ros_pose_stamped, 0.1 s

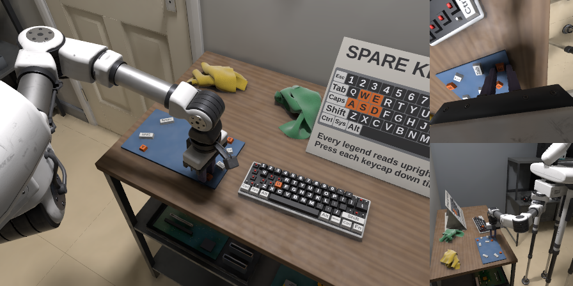R 578 -106 845, 1 7 -100, -99 14 0, 22. Base. Camera 131 -406 1571, 56 34 -75, 46 -88 -5
pose: {position: {x: 0.5778, y: -0.1058, z: 0.8449}, orientation: {x: -0.654, y: 0.756, z: 0.024, w: 0.028}}
gripper: {position: 0.0220}
base: {forward: 0.0000, left: 0.0000, turn_left: 0.000}

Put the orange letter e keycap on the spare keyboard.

pose: {position: {x: 0.5778, y: -0.1058, z: 0.8459}, orientation: {x: -0.654, y: 0.755, z: 0.024, w: 0.028}}
gripper: {position: 0.0120}
